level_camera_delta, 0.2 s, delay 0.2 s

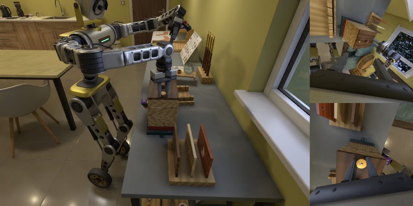R 40 407 706, 1 100 1, -92 1 -39, 27. L 100 244 1024, -25 68 -70, 13 -69 -71, 75. Base. Camera 653, 0 55 84, 100 0 0

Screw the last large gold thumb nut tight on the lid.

R500500501501598501473 L500500500 B500500500
